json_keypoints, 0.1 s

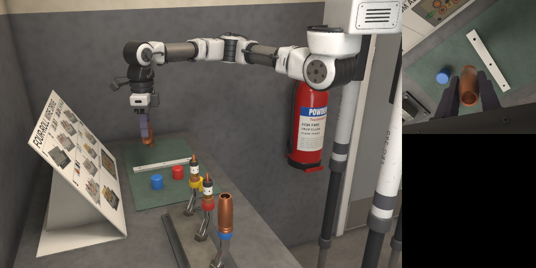R 748 -6 145, 1 0 -100, 0 -100 0, 26. Base. Camera 534 868 494, 5 -92 -38, -100 -5 -3
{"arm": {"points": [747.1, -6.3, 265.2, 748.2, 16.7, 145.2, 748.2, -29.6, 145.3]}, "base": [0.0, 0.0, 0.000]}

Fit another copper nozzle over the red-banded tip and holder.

{"arm": {"points": [720.9, 38.8, 283.2, 721.4, 58.3, 163.3, 721.4, 19.7, 163.2]}}
